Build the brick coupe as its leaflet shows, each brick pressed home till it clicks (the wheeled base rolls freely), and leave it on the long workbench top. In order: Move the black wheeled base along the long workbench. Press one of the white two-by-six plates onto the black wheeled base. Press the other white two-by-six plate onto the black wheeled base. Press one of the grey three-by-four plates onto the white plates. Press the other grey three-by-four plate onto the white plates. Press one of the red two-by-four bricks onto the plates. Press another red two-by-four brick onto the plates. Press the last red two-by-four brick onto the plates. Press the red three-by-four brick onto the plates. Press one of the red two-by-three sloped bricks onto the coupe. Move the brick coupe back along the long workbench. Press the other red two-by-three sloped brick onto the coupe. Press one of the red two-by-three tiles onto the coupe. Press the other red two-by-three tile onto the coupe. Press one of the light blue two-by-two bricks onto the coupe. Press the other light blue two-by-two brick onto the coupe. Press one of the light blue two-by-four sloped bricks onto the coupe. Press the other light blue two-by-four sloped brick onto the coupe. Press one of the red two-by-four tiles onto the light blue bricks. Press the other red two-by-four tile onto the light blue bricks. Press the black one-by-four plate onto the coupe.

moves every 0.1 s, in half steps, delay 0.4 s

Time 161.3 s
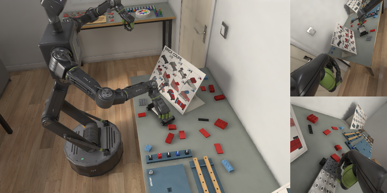C542 R520753477503600497556496417000t518538605i519556607m507544574r490540566l479539559e441688457 L463683632500600500415500553000t517458606i520449608m507455564r490458557l479458552e386671681

R506500505
R506498505
R506498505502500501500
R506500505
R508500503
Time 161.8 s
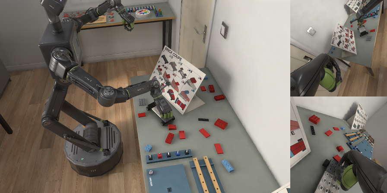C542 R523753478503600497556496417000t517536606i519558608m507544574r490540566l478539559e443689460 L463683632500600500415500553000t517458606i520449608m507455564r490458557l479458552e386671681

R506500505
R505502504
R502506501
R498508499
R496510499
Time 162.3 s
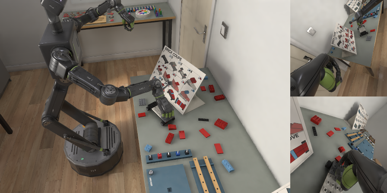C542 R525754480502600498556497417000t517536606i519558608m507544574r490540566l478539559e445689463 L463683632500600500415500553000t517458606i520449608m507455564r490458557l479458552e386670681

R496514499
R496518499t501498503
R497522500t501497503
R497526500t500496504
R497530500t500495505
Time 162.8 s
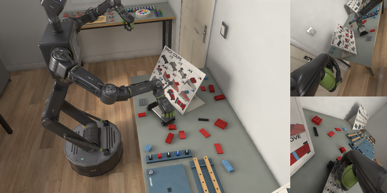C542 R526754481503600498556497417000t517537605i519558608m507544574r490540566l478539559e445689464 L463683632500600500415500553000t517458606i520449608m507455564r490458557l479458552e386670681

R497532500t500494505
R494536501i500499500
R494540501t501493506i500498500
R494544501t500496504i500498499
R494550501t501500502i501496498m500500498r500500498l501500499
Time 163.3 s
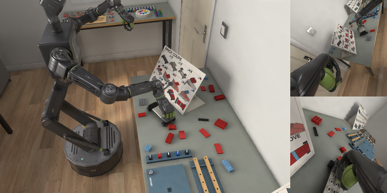C542 R526755480504600498555496417000t517538604i518559608m507544574r490540566l478539559e445690466 L462683632500600499415501553000t517458606i520449608m507455564r490458557l479458552e387671680

R494554501t501503500i501493497m500500497r500500497l501500497
R505504496500500500500t501506500i502489496m500500497r500500497
Rt502509498i503486494m500500497r500500497l501500497
Rt501509497i502490495m500500497r500500497
Rm500500497r500500497l501501498
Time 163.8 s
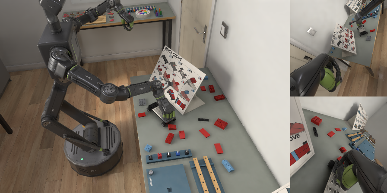C542 R527756480505600497555495417000t517539601i518560607m507544574r490540566l479539559e445691466 L462683632501600499415501553000t517458606i520449608m507455564r490458557l479458552e387671680

Rm500500497r500500497l500500498
Rm500500497l500500498
Rt500493504i499505503m499500500r500500499l500501500
R497508500i499506504m499500507r500500505l500500504
R497514500i499507504m500500507
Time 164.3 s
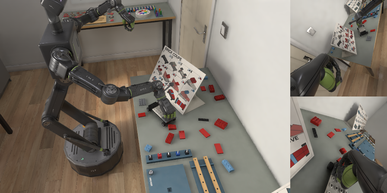C542 R528756479505600497555495417000t518542602i519553605m507544569r490540561l480539555e445690466 L463683632500600500415500553000t517458606i520449608m507455564r490458557l479458552e387671680

R497520500i498507505m500500505
R496526502t499494504i498507505r500500502l500500502
R497530500505498506500i498507506r499500502l500500502
R496536499516498515500t499492505i498508507
R496538499521498519500t499492506l500500501
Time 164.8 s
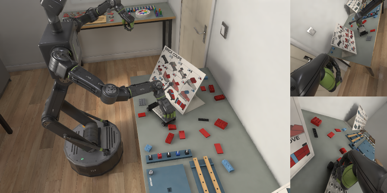C542 R528756480506600497555495417000t518540604i519555605m506543572r491540563l479539557e445690466 L463683632500600500415500553000t517458606i520449608m507455564r490458557l479458552e387671680

R496540499t499491506i497510508
R494542501501500506500t499491506i497511509
R492544504487500498500i497512509
R491544506476500492500i497513510
R491544506471500488500t500491506i497513510
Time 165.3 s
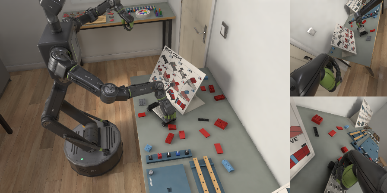C542 R528756480501600507555505417000t518538604i519555604m506543574r490540566l479539559e445690466 L462683632501600499415501553000t517458606i520449608m507455564r490458557l479458552e387671680

R492546504477500490500t500490507i497514510
R493548502487500498500i497514509
R493548500496498505500t501487507
R493548500507498510500t501485508
R494548498510498513500i498510506
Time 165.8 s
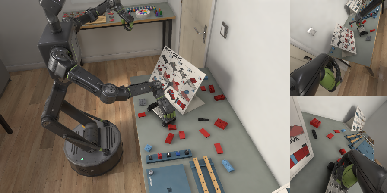C542 R528755479510599493554488417000t517538604i519557607m506543574r490540566l478539559e445692467 L462683632501600500415501553000t517458606i520449608m507455564r490458557l479458552e387671680

R493548500506498512500t501485508
R492548501t501485507i498509506
hold
Rt501485506
R492542501
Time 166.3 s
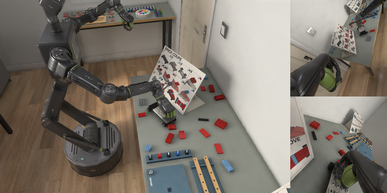C542 R529755479511599492554487417000t517538605i518560609m506543574r490540566l478539559e445692467 L462683632501600500415501553000t517458606i520449608m507455564r490458557l479458552e387671680

R492524501t501486505i498510506
R493510500
R494510498t500491502i498508504
Rt500496500i498505502
Ri499504502
